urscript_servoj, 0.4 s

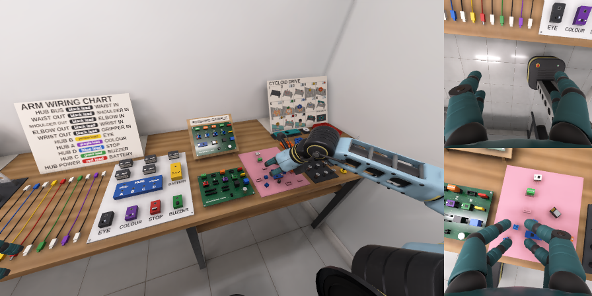R joints 116 101 -115 133 -106 67 -62, 430 -356 883, 49 6 -87, 12 -99 -1, 19, tips 19 -18 131, 19 18 131, -19 18 131, -19 -18 131. L joints 101 90 -74 125 -74 112 -52, 333 359 991, 0 0 -100, 0 -100 0, 112, tips 19 66 131, 19 -66 131, -19 -66 131, -19 66 131. Torso joints 591. Base. Camera 132 -30 1302, 72 -27 -63, -35 -94 0
servoj([2.0253, 1.7684, -2.0069, 2.3215, -1.8583, 1.1695, -1.0762]) # right
rq_move(211) # right
set_thumb([0.019, -0.018, 0.131]) # right
set_index([0.019, 0.018, 0.131]) # right
set_middle([-0.019, 0.018, 0.131]) # right
set_ring([-0.019, -0.018, 0.131]) # right
servoj([1.7685, 1.5720, -1.2997, 2.1827, -1.2866, 1.9501, -0.9052]) # left
rq_move(0) # left
set_thumb([0.019, 0.066, 0.131]) # left
set_index([0.019, -0.066, 0.131]) # left
set_middle([-0.019, -0.066, 0.131]) # left
set_ring([-0.019, 0.066, 0.131]) # left
set_torso([0.591])
set_base([0.000, 0.000, 0.0000])

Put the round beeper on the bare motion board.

servoj([2.0081, 1.8495, -2.0745, 2.3370, -1.9929, 1.1484, -0.9798]) # right
rq_move(210) # right
set_index([0.019, 0.017, 0.131]) # right
servoj([1.7676, 1.5715, -1.3006, 2.1831, -1.2887, 1.9491, -0.9052]) # left
set_base([0.000, 0.000, 0.0002])
